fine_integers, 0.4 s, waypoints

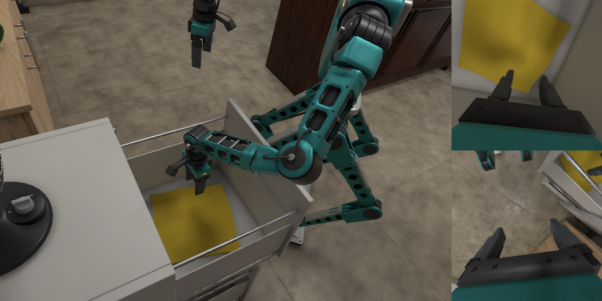R 469 63 750, 0 0 -100, 0 100 0, 94. L 369 371 490, 0 0 -100, 73 -68 0, 54. Camera 195 942 1326, 11 -66 -74, -95 -28 11
46861,6252,75011,-4,-31410,0,9400,36882,37137,48993,-28794,-12526,27,5357

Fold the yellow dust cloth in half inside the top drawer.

46857,6247,75008,-5,-31406,-2,9400,39757,35098,42758,-30244,-8405,6,5357
